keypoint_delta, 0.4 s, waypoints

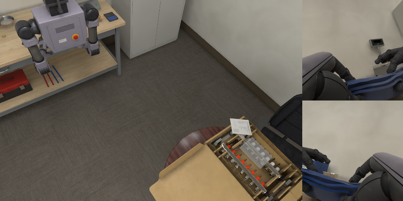R -751 1533 1746, -82 55 13, -41 -73 54, 43, tips 22 34 125, 21 58 125, 5 127 121, -19 131 110, -43 116 93. L -833 1533 1689, 17 55 82, 35 74 -57, 44, tips 21 -34 126, 21 -58 127, 5 -127 121, -19 -131 110, -43 -116 93. Base. Camera 1735, 7 82 58, 100 -8 0

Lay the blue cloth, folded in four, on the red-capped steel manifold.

R483451537510501469512534458t500504499i500496498l500501499 L471450529529509472530530481t500498500i500503499l500499499
